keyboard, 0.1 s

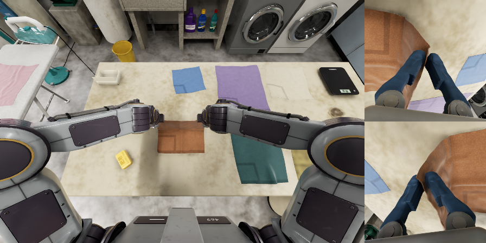R 106 527 213, 0 96 29, 0 29 -96, 1. L -120 527 212, 0 96 29, 0 -29 96, 2. Base. Head 0 69. Camera 1479, 0 93 36, 100 0 0

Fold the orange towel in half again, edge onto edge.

R> x1 L> x1
